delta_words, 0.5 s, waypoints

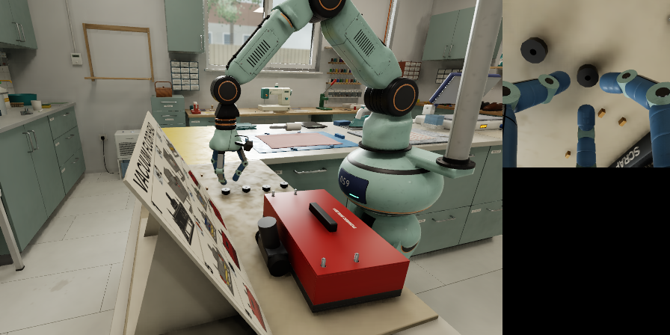R -67 290 736, 1 100 0, -96 1 -28, 32, tips 0 -26 146, 20 11 145, -20 12 145. Base. Camera 353, 1 33 94, 100 -2 0

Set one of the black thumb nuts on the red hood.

R left 2 down 5 away 1 cw 1 open 9t500497501i505502501m496502501 B500500500
